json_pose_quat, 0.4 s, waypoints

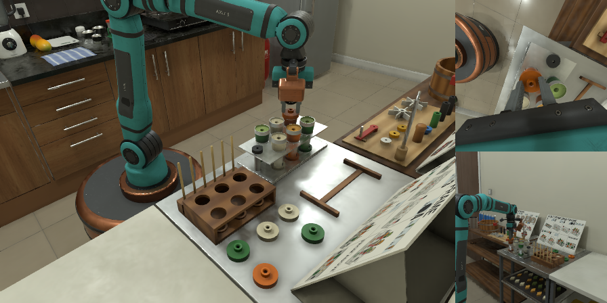R 687 69 129, 0 0 -100, 94 34 0, 30. Camera 997 -751 570, -46 69 -56, 85 52 -5
{"arm": {"position": [0.687, 0.069, 0.129], "rotation": [0.000, 0.575, 0.818, 0.000], "gripper": 0.030}}

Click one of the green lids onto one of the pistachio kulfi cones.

{"arm": {"position": [0.688, 0.067, 0.143]}}
